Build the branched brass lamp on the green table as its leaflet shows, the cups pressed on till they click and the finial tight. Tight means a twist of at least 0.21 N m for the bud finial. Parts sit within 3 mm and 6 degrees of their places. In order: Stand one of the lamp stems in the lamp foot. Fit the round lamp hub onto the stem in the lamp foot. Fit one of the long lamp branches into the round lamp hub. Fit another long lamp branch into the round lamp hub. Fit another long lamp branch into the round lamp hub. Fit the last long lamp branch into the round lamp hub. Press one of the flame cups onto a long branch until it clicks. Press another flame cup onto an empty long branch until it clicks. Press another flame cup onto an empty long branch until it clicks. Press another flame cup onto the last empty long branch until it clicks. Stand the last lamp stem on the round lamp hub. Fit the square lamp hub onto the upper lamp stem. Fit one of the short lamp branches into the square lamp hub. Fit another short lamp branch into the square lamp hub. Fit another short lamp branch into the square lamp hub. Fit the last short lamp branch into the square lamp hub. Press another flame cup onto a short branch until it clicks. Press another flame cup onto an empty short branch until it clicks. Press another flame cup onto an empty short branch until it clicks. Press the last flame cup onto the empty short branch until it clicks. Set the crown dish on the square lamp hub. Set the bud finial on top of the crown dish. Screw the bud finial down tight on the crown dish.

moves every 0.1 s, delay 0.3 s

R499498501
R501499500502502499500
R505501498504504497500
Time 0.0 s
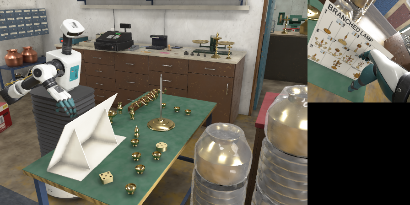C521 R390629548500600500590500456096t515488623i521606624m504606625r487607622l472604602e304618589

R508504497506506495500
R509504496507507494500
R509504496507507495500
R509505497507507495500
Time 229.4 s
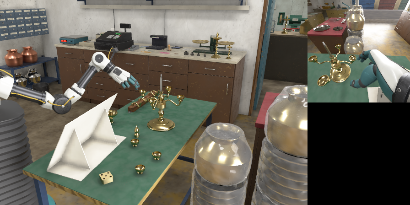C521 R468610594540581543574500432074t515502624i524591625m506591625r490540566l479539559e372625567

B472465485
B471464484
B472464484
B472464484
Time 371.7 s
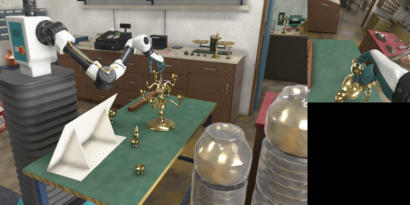C521 R502602640493598519594500535038t515519624i524572625m507572625r490543556l478542551e435591563

R498503498
hold
R499501497
hold
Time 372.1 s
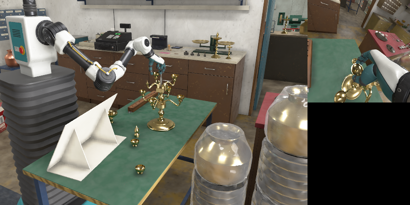C521 R503604640493598519593500535038t515519624i524572625m507572625r490543556l478542551e434592563

R499500497
R499500497
R499502497500501500500
R499503497
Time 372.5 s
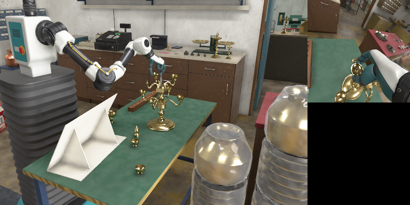C521 R503605640493598519594500535038t515519624i524572625m507572625r490543556l478542551e434592563

R499504497
R499505496
R499505496
hold
hold
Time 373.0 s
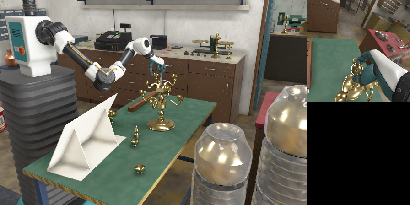C521 R503605641493598520594500535038t515519624i524572625m507572625r490543556l478542551e434592563

Rt500516497i499493499m499493499
Rt500505500i500497500m500498500
Rt500499500i500501500m500501500
Rt499497500i500503500m500503500
Rt499495500i499505500m500505500
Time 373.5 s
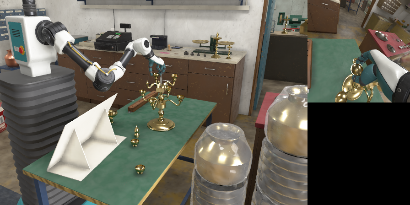C521 R503606641493598520594500535038t516519624i524572625m507572625r490543556l478542551e434592564

R497498498500500500500t499488500i499513500m500513500r500498504l500498504
Rt499491500l500499503
R498498498m499508500r500498507l501498506
Ri500502500
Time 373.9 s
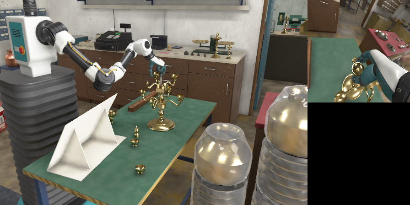C521 R503607640493598519594500535047t516515624i524576626m507576625r490543556l478542551e433593563

Rr500500503l500500503
Rr500500502l500500502
Rr500500502l500500502
hold
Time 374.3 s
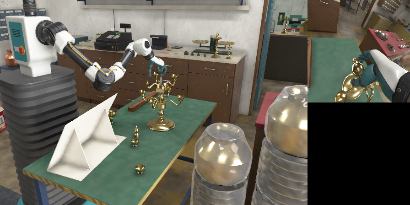C521 R503607640492598519594500535064t515507624i523586626m506586625r490541562l479539556e433593563

Rr500500502
hold
Rr500499501
hold
R498498497
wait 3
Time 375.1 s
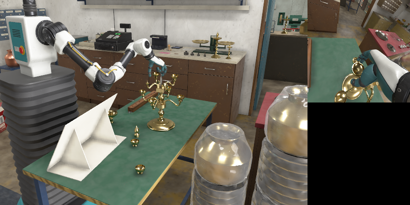C521 R503607640492598519594501535065t515507624i523586626m506586625r490540566l478539559e434593563

R499487495t500499500i500502500m500502500
R502477491500501499500
R511476481498504495500
R521482471495507491500t500499500
R528482463493509488500
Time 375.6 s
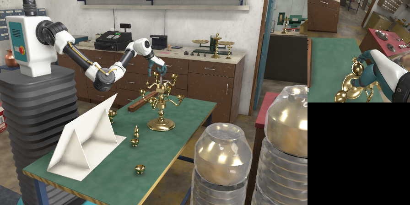C521 R503605640492598519594501535065t515507624i523586626m506587625r490540566l478539559e434591562

R530482458493510487500
R529488454492511488500
R526497451491511490500
R523508449491512494500
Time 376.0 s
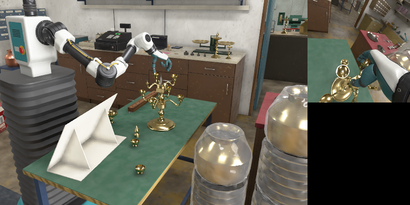C521 R512596630505599513596492527067t515506624i523588626m506588625r490540566l478539559e438583556

R520517447492513498500
R514526448495514501500
R508531450497515502500
R500536454500515504500
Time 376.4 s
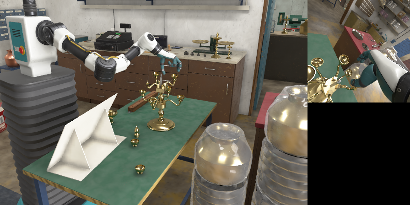C521 R525595610518598498597482513068t515506624i523588626m506588625r490540566l478539559e439573545

R493540458502516505500
R488540459503517506500
R484539460504517506500
R483536460504517505500
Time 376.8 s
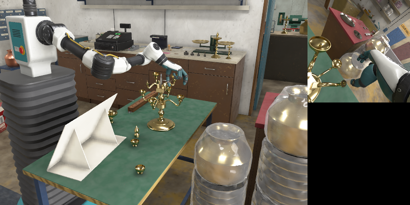C521 R530612589511599490599488490068t515506624i523588626m506588625r490540566l478539559e437569538

R481535458503518505500
R480534456503519505500
R479530457503519504500
R478527455502520503500
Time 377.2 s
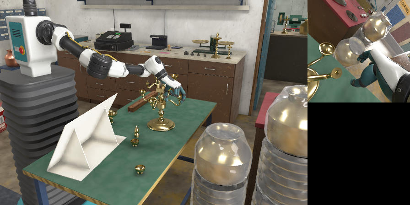C521 R526628577502600494595497469068t515506624i523588626m506588625r490540566l478539559e435567535

R477525453501521502500
R475523453501520502500
R474520453501520502500
R474517453500521501500
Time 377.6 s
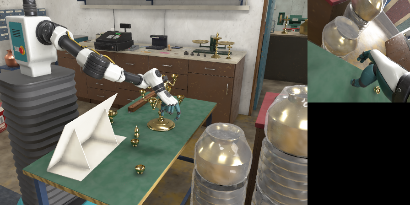C521 R518643560494600499582505443068t515506624i523588626m506588625r490540566l478539559e432567531

R472516454500521500500
R470514454499521500500
R471510454498521499500
R470508454498522499500
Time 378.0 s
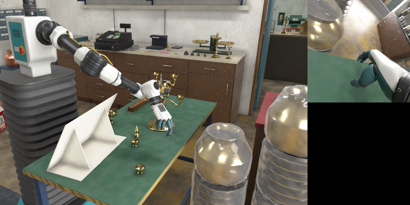C521 R508656539491600503557508418068t515506624i523588626m506588625r490540566l478539559e429563527

R469506454498522498500
R468504456497522498500
R467502457497522497500
R466501461497522497500
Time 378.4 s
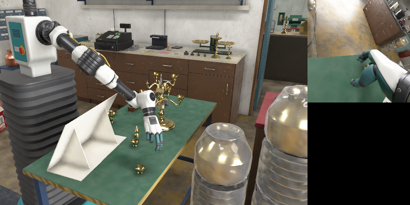C521 R498662523493600504532506405068t515506624i523588626m506588625r490540566l478539559e428562525

R470499466496520497500
R478500477497514498500
R488501489499507499500
R494499497
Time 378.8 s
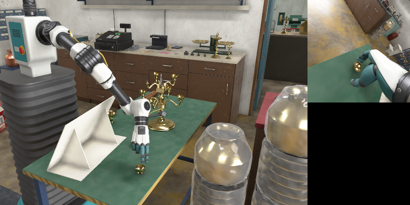C521 R486666505498600502500502400068t515506624i523588626m506588625r490540566l478539559e427558523

hold
hold
hold
R497496500
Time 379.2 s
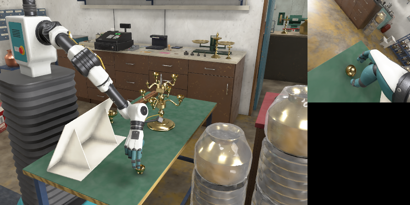C521 R481668498499600500486500401068t515506624i523588626m506588625r490540566l478539559e424561521

hold
R499501499500500499500
R503510499
R502517500500500499500
R499518501
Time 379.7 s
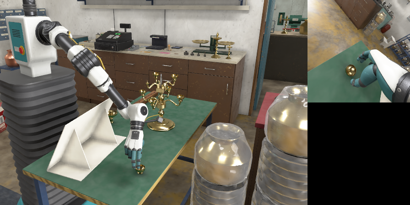C521 R481668499499600500486500401068t515506624i523588626m506588625r490540566l478539559e424561521

R498512501
R497504501
hold
hold
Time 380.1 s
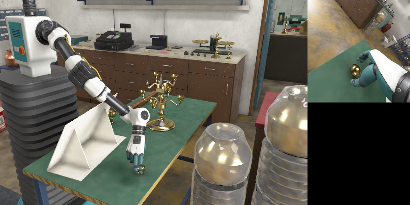C521 R483675499500600500486500401068t515506624i523588626m506588625r490540566l478539559e417579525

hold
hold
hold
R498497500
hold
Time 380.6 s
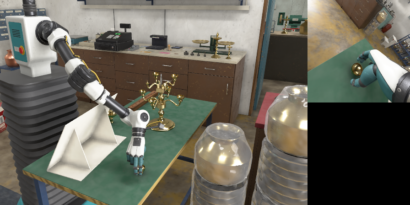C521 R483676499500600500486500401068t515506624i523588626m506588625r490540566l478539559e417579525

hold
R497497500
hold
Rt500505500i500496500m500495500
hold
Ri500496500m500495500
Rt500504500i500496500m500495500
Rt500504500i500496500m500495500
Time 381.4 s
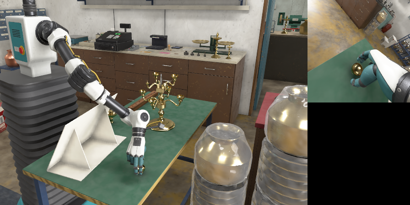C521 R483676499500600500486500401064t515507624i523586626m506586625r490540566l478539559e417579525

Rt500504500i500495500m500495500
R497497500t500504500i500495500m500495500
Rt500504500i500495500m500495500
Rt500504500i500495500m500495500
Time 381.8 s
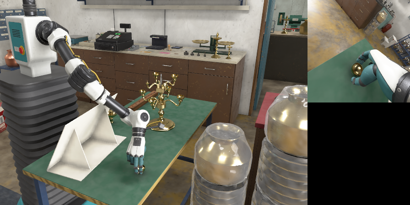C521 R483676499500600500486500401053t515513624i523581626m506580625r490540566l478539559e417579525

Rt500504500i500495500m500495500
Rt500504500i500494500m500495500
Rt500499500i500494500m500500499
Rt500504499i500498499m500498499
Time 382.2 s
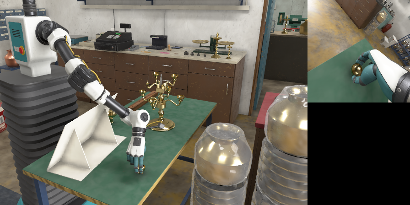C521 R483676499500600500486500401042t515517625i523574626m506574626r490540566l478539559e417579525

Rt501512498i500496499m500495498r500501498l501500499
Rt502521496i499493498m500491498r500500497l501500497
Rt501516497i499493499m500492498
Rr500500497
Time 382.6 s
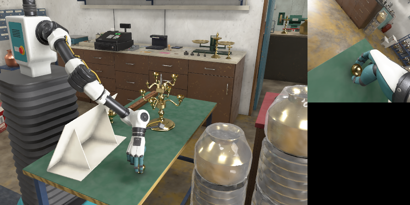C521 R483676499500600500486500401040t515517624i524572625m506572625r490540566l479539559e417579525

Rr500500497l500500498
R497496500t501515497i499492498l500500498
R497490500t501516497m500491497r500500497l500501498
R498484500l500501498
R502484506500498500500r500500497l500501498
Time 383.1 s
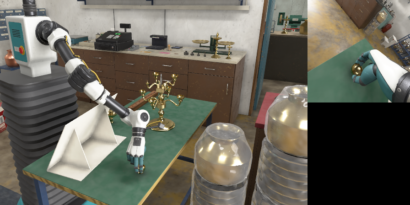C521 R483676499500600500486500401039t515519624i524572626m506572625r491540562l479540556e417579525

R508485514501495500500t501517497r499501498l500501498
R518486526501492499500t501518497r499501498l500501498
R526485536501489499500m500491497
R530482542501487498500i499492498r500501499
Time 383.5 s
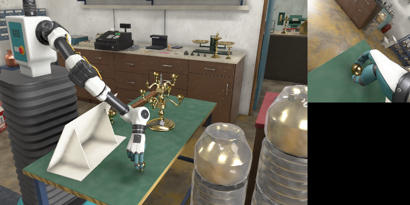C521 R484672501500600500488500401039t515518624i524572625m506572625r491540558l479541553e420572523

R531479544501486498500t501519496i499491498
R530477545501487497500m499490497r500502499
R528476545500487497500
R526473545500487497500
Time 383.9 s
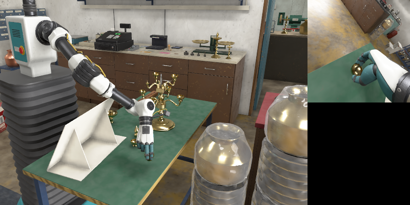C521 R497666517502600501505501400038t515518624i524572625m507572625r490541557l478542551e424574527

R523471545500488497500
R521468545500489496500
R518468545500489496500
R517467546500489496500
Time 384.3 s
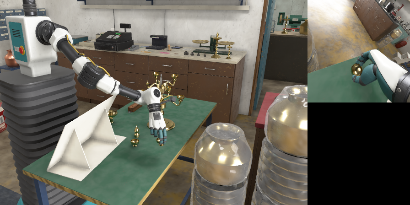C521 R509658534504600502522501402038t515519624i524572625m506572625r490543556l478542551e426578533

R517467546501489497500
R517467545501489496500
R517466546501490495500
R514465544501491495500
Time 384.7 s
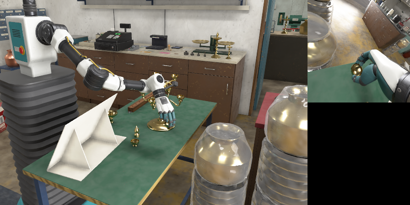C521 R519645554508600502538499407038t515519624i524572625m506572625r490543556l478542551e429583541

R512462544501491496500
R508460544501491495500
R505460545501491495500
R502461544501491495500
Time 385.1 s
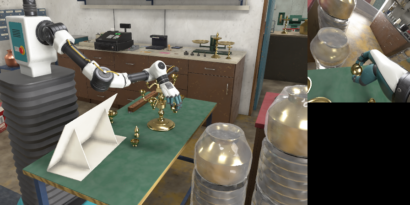C521 R528631575513599505551498414038t515519624i524572625m506572625r490543556l478542551e433588554

R500460544501491495500
R498459544500491495500t500520495
R497459545499491496500
R493463546498494502500
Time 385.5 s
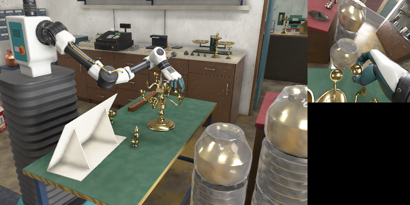C521 R532613597519598508564494423038t515519624i524572625m506572625r490543556l478542551e438591573

R490468547497496507500
R486474547495496512500
R485480543495497514500
R486484532496497511500
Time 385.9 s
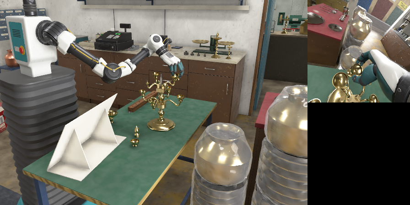C521 R531596617518598508571493430038t515519624i524572625m506572625r490543556l478542551e440587597

R489489520497497507500
R493494508
R496497501500500501500
hold
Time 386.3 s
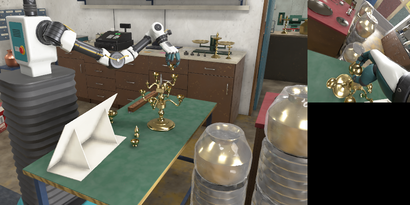C521 R526589633502600503575500434038t515519624i524572625m506572625r490543556l478542551e441578613

hold
hold
B503504494
B510511484
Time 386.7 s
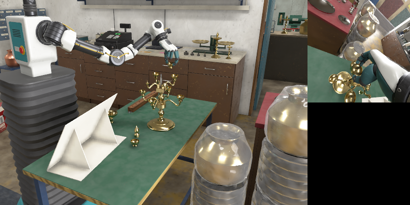C521 R525588636499600501576502435038t515519624i524572625m506572625r490543556l478542551e440575616

R497499500 B517520472
B524527463
B530533454
B535537446
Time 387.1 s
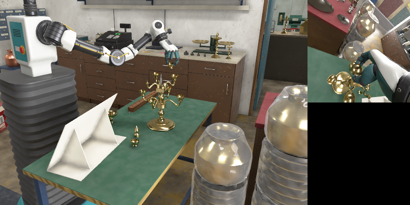C521 R526588633499600502574502432038t515519624i524572625m506572625r490543556l478542551e439576617

R498500496 B540542438
B544545433
B545547430
B547549428
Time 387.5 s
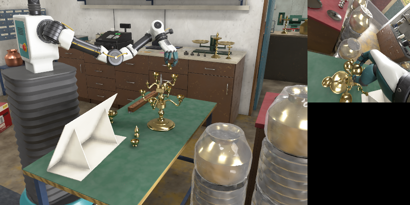C521 R523587627499600502565502424038t515519624i524572625m506572625r490543556l478542551e437576620

B547549428
B544547431
B541544435
R500500498 B537541440
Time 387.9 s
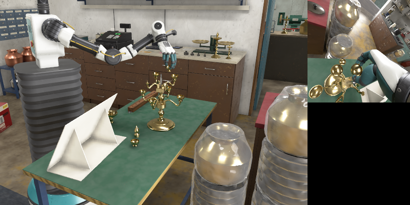C521 R521588615499600502547502412038t515519624i524572625m506572625r490543556l478542551e435576627

B532535449
R509504505 B526529459
B520522469
R498498498 B514515479
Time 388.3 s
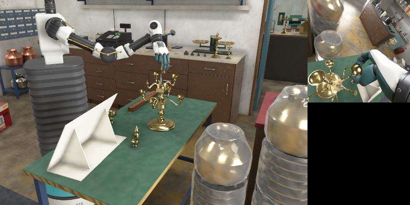C521 R512587603501600502529502404038t515519624i524572625m506572625r490543556l478542551e434574634

B506507490
hold
hold
hold
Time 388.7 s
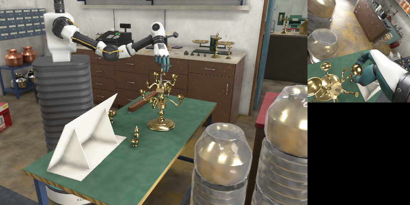C521 R513588601500600502519502402038t515519624i524572625m506572625r490543556l478542551e435573639

hold
hold
R499498503
hold
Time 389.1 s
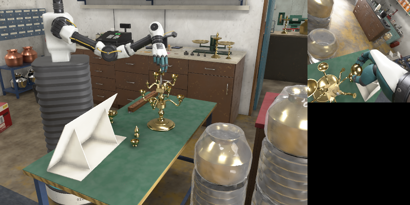C521 R511588599500600502518502402038t515519624i524572625m506572625r490543556l478542551e435573639

hold
hold
hold
R499499501
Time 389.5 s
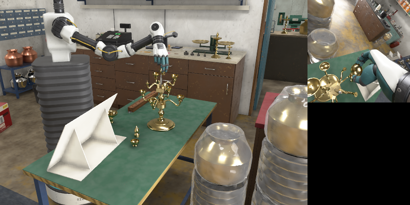C521 R512588600500600502519502402038t515519624i524572625m506572625r490543556l478542551e435573639

R499503502e501504499
R498508501t501519496m501489496e501510499
R498508501e501511499
hold
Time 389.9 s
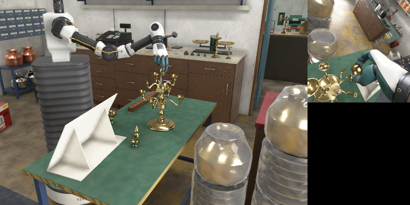C521 R512588600500600502519502402038t515519624i524572625m506572625r490543556l478542551e435573639

hold
hold
hold
hold
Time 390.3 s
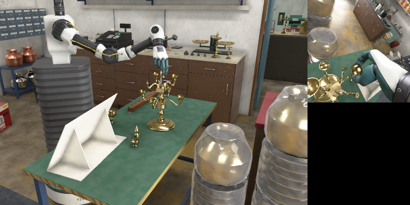C521 R512592600500600502519502402038t515519624i524572625m507572625r490543556l478542551e435577639

R502500498499494501500
R506501495499487502500
R506506494498481502500
R505511495498478502500
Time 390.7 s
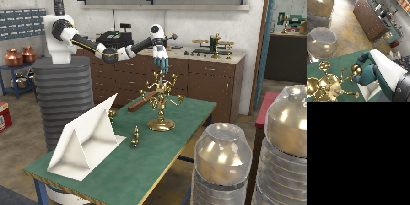C521 R512591600500600502519502402038t515519624i524572625m507572625r490543556l478542551e435577639

R502512498498482502500
R500509500498489501500
R499504501499495500500
hold
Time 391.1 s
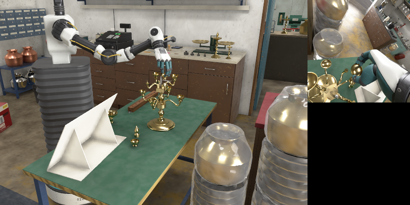C521 R515595597496600499542501409038t515519624i524572625m507572625r490543556l478542551e434579636

Rt502520496i498491498
hold
hold
hold
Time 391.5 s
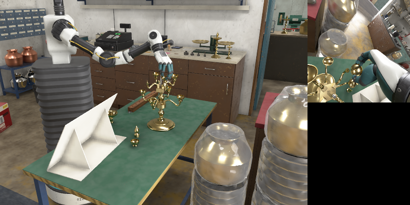C521 R515598597495600497552500414038t515519624i524572625m507572625r490543556l478542551e432582635

hold
R498497501
hold
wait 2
R504497507501500500500
